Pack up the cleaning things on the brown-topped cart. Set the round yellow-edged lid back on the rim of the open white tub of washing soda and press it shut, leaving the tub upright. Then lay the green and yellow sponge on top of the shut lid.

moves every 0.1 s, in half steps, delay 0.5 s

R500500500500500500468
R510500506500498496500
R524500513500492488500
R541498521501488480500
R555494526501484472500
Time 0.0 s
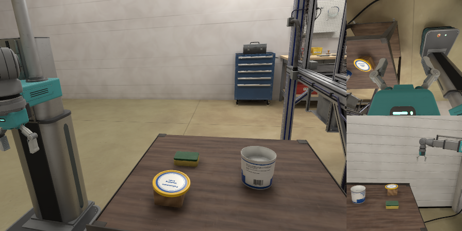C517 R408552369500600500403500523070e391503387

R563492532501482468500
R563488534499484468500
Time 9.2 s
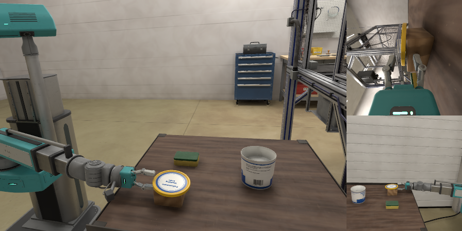C517 R477599405597503477497600501038e408597428

hold
hold
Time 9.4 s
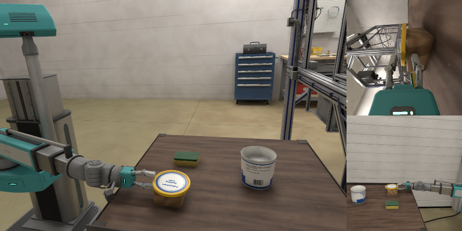C517 R477599405597503477497600501027e408597428

hold
R500494500
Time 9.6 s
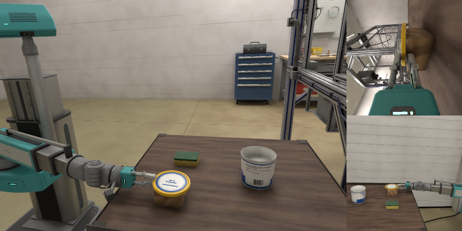C517 R477599405597503477497600501010e408597428

R500482500e500482500
R500466500e500468500
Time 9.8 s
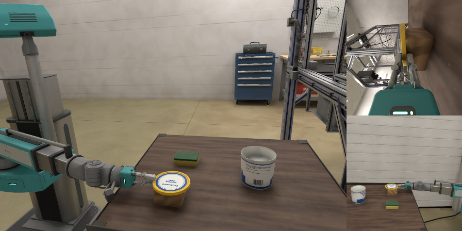C517 R477599405597503477497600501009e408597428

R500454500e500458500
R500454500e500456500
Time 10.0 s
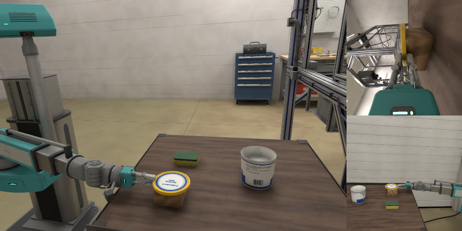C517 R477599405597503477497600501008e408597428

R500464500e500462500
R500480500
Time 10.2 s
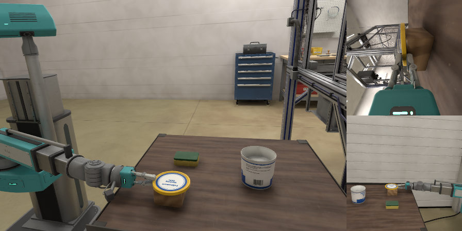C517 R477599405597503477497600501008e408597428

hold
hold
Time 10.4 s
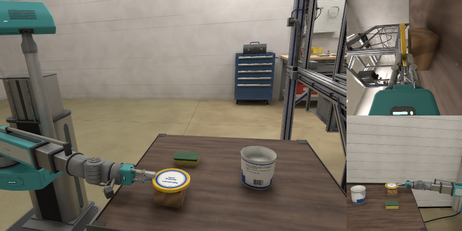C517 R477595405597503477497600501008e408594428

R522492505500498496500
R548484513498496492500
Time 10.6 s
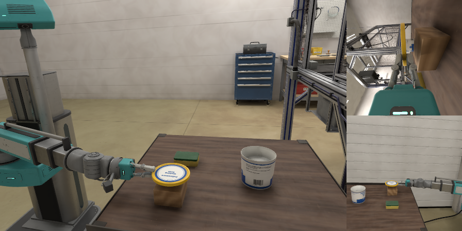C517 R477590405597503477497600501008e408589428

R575480520498492490500
R589480523498490488500
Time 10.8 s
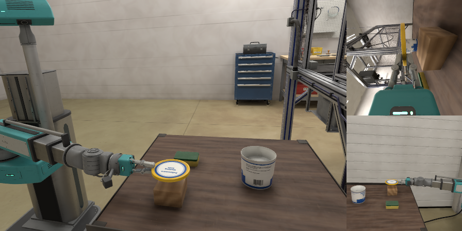C517 R477588405597503477497600501008e408586428

R595484525500490492500
R595490527500490494500
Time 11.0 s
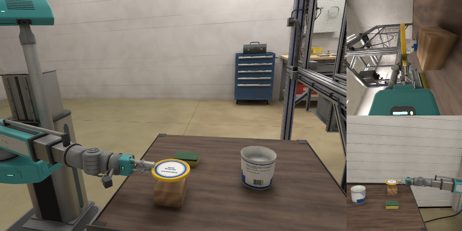C517 R478588405597503477497600501008e408586428

R595496525500488498500
R597500523500488500500
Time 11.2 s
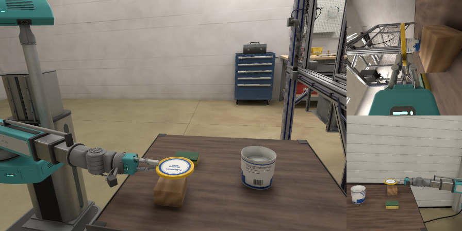C517 R482586406598500479500600500008e413586428

R599500521500490500500
R601500521500490500500
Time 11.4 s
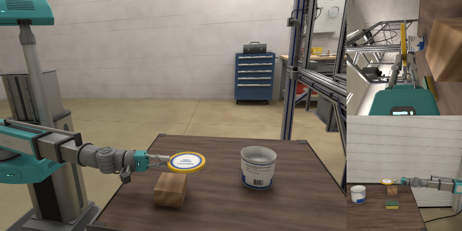C517 R492584408598496482504600499008e422586428

R599500521500490500500
R593500521500490500500
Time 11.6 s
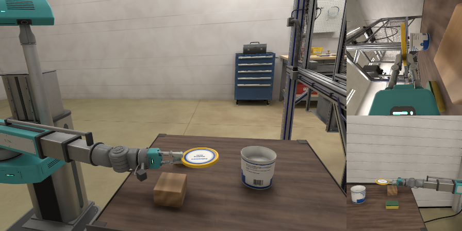C517 R502583411599494486506600499008e432586429

R575500516500490500500
R554500506
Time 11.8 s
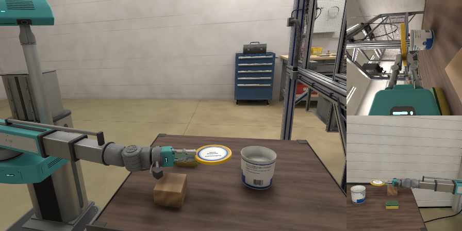C517 R513583414599494490506600500008e442586428

R528498503500496500500
hold
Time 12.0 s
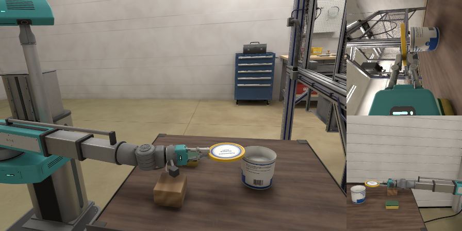C517 R524583416600494494506600500008e453586428

hold
hold
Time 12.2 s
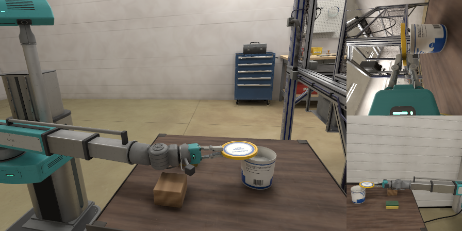C517 R535583418600494498506600500008e463586429

R512504500500500504500
R524510497498500506500
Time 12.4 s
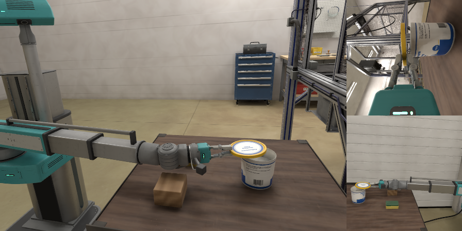C517 R541583419600494500506600500008e469586428

R526510499498500506500
R518508501500500506500
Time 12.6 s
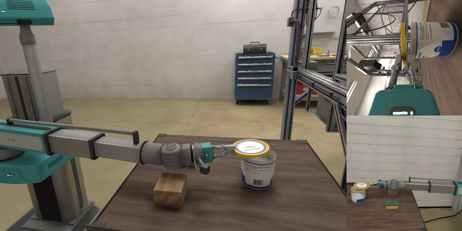C517 R542583419600494501506600500008e470586428

R510506502
R504504500500500504500
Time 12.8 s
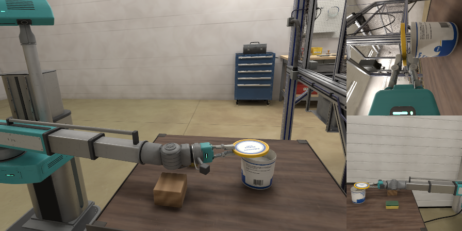C517 R542583419600494501506600500008e470586428

R502504500
R500502500500500502517
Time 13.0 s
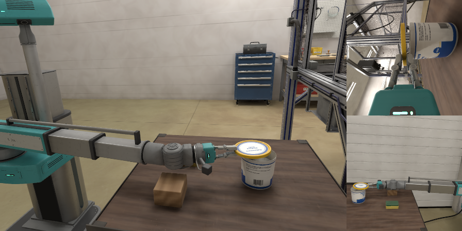C517 R545584419600496501504600500008e472586427

hold
hold
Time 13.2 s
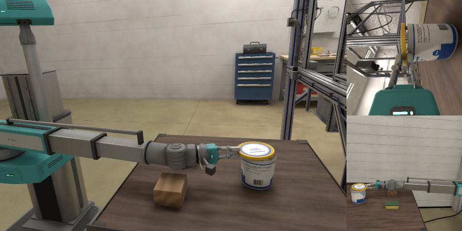C517 R547585419600498501502600500008e475586427

hold
hold
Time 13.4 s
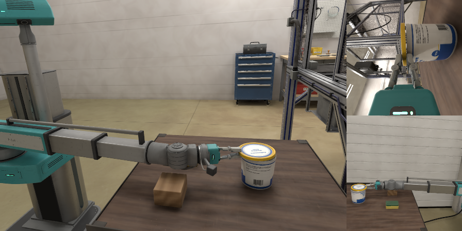C517 R547586419600499501501600500008e475586427

hold
hold
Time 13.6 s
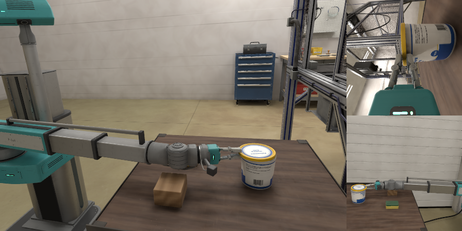C517 R547586419600500501500600500010e475586427

R490500500
R480498501
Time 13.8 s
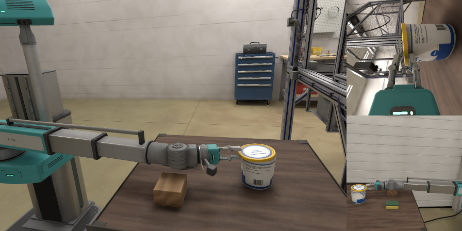C517 R547586419600500501500600500023e475586427

R480496499500500498500
R488492498500500496500
R494488500500500494500
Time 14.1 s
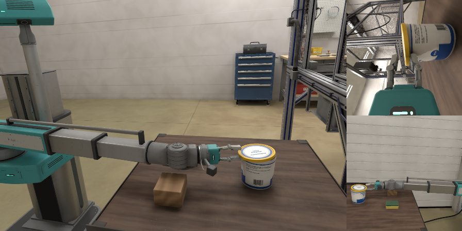C517 R547586419600500501500600500026e475586427

R500486500500500492500
R508490500
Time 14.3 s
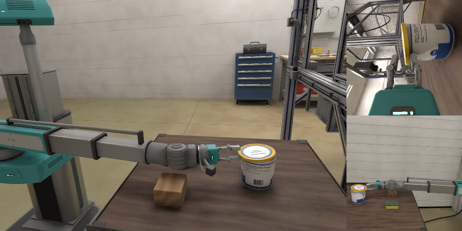C517 R546586419600500501500600500026e474586427

R512496500
R512498500
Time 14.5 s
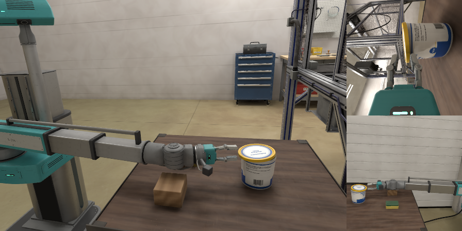C517 R544586419600499501501600500026e472586427

R512498500
R510498500
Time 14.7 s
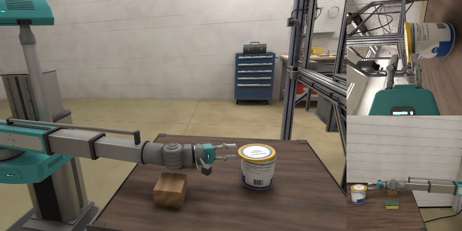C517 R543584419600496501504600500026e471586427

R510498500
hold
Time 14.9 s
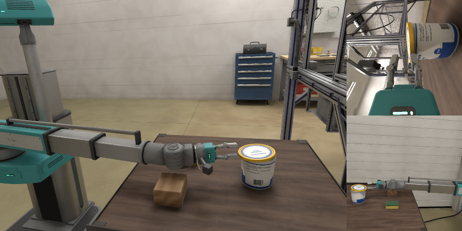C517 R545584419600495501505600500026e472586427

hold
R492500500
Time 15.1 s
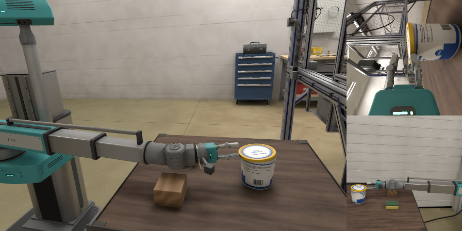C517 R546584419600495501505600500025e473586427

R482500501
R484500500
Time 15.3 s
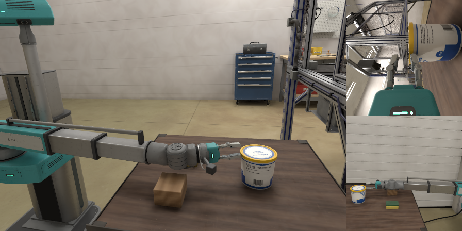C517 R547584419600495501505600500026e475586427

hold
hold
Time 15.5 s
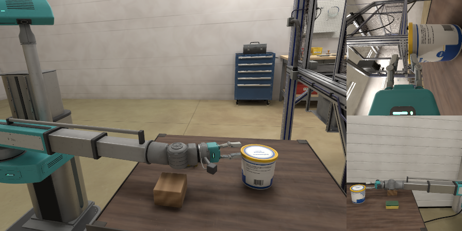C517 R547583419600495501505600500026e475586427

hold
hold
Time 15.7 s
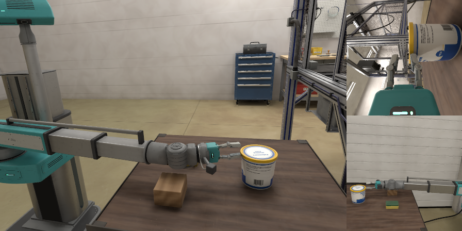C517 R546583419600495501505600500026e475586427

R500492500
R500482500e500484500
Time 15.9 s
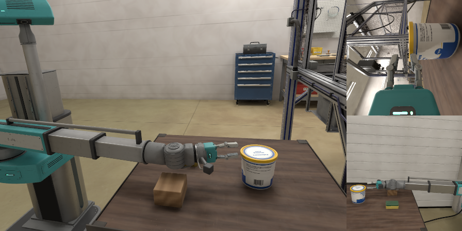C517 R545583419600495501505600500026e473586427

R500468500e500470500
R500456500e500460500
R500446500e500456500
R500440500e500456502
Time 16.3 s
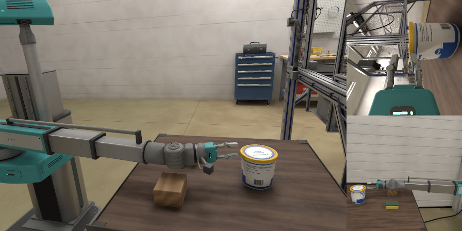C517 R545583419600495501505600500026e473586427

R500442500e500456502
R500448500e500456500
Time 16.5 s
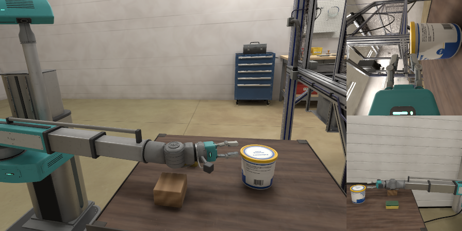C517 R545582419600495501505600500026e473584427

R500450500500500504500e500456500
R500448500e500456500
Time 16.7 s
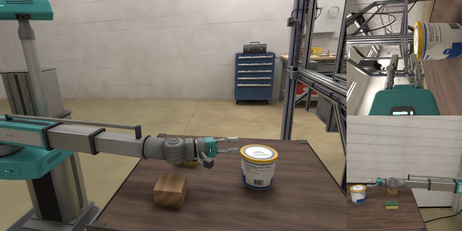C517 R545577419600495501505600500026e473580427

R498450500e500456500
R498448500e500456500
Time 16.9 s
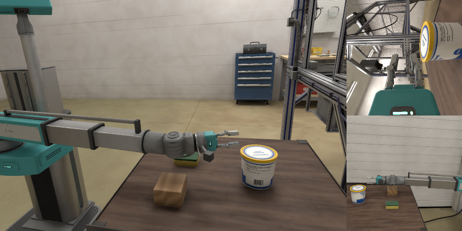C517 R545571419600493501507600500026e473575427

R500450500e500456500
R500450500e500456500
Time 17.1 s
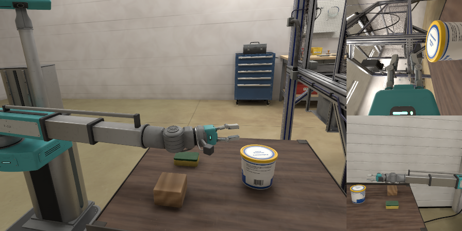C517 R545566419600493501507600500026e473570427

R500452500e500456500
R500458500e500456500
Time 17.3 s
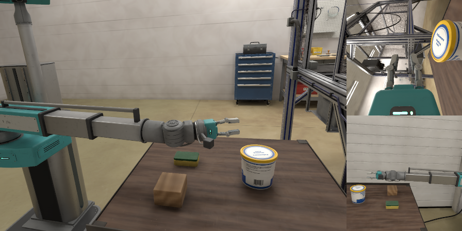C517 R545561419600493501507600500026e473565427

R500468500e500464500
R500484500
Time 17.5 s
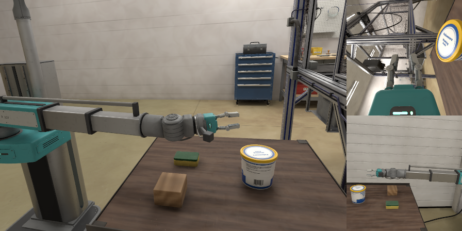C517 R545556419600493501507600500026e473560427

hold
hold
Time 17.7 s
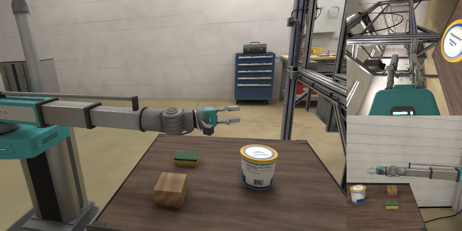C517 R545551419600493501507600500026e473555427

hold
R506504506492498504474
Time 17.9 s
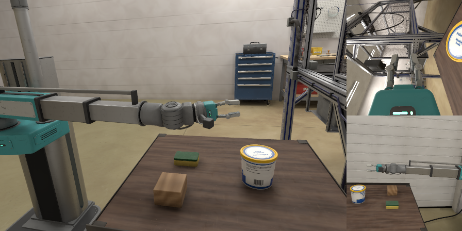C517 R545547419600494501506600500026e473550427

R512510514482496507500
R521516519476492509500
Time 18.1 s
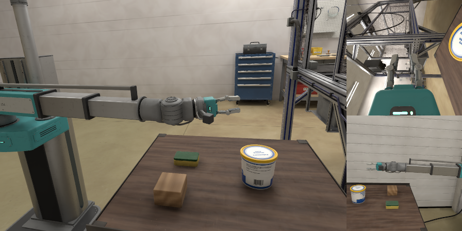C517 R545545419600495501505600500026e473547427

R523524521470490511500
R525528521468490513500
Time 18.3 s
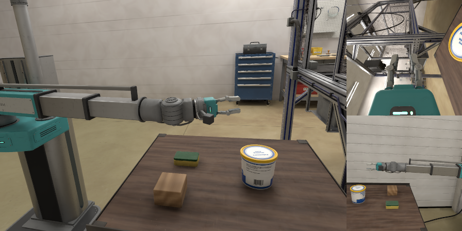C517 R545545419600494501506600500026e473548427

R523530519468490515500
R523530517468490517500
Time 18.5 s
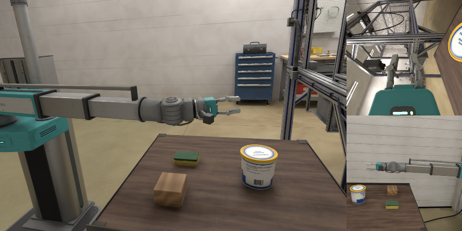C517 R545545420600496502504600498025e473548427

R520532513468490517500
R518532513468492515500
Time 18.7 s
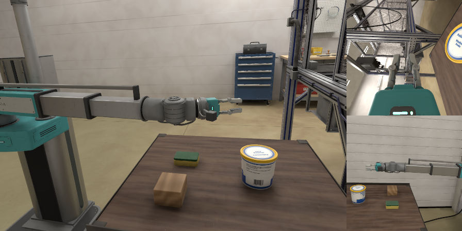C517 R547547422600499505501599489014e475547428

R516534512468492515500
R516534510468492517500
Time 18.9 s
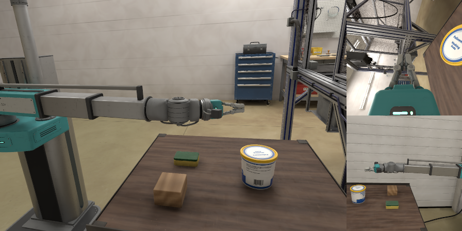C517 R550550424600504508498597477000e478548429

R516532506468492517500
R514534504468492517500
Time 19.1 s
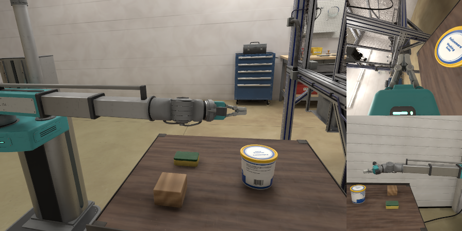C517 R553553426599512511493593465000e481548429

R512534502469492519500
R512532498469494519500
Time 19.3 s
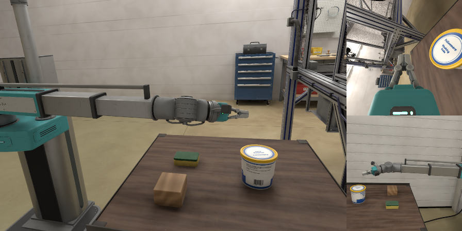C517 R555556428598518512489588454000e484548429

R512532496469494519500
R510532494469494519500
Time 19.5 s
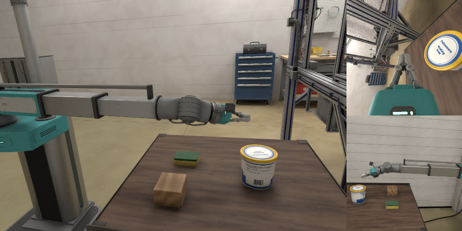C517 R557560429596526513486581444000e486548430

R510532492470496517500
R510528490470496517500
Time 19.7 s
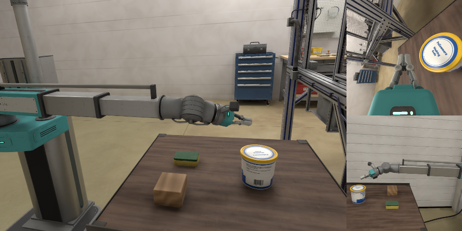C517 R558564429594533512483573434000e489548431

R510526488469496519500
R508524484469498519500
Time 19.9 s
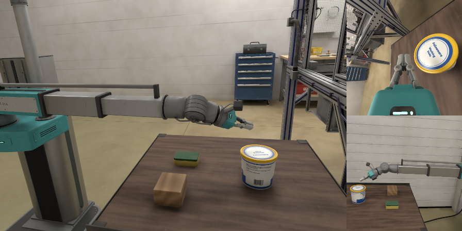C517 R560567429591541510480563425000e491547432

R505522482469498519500
R505520480469498519500
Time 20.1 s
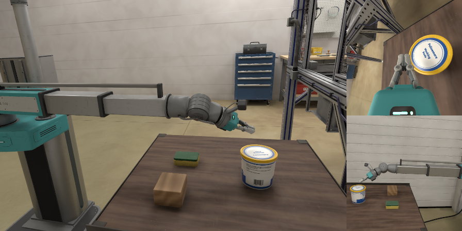C517 R561571428588548507478552418000e494547432

R505516478468500517500
R505512480474500515500
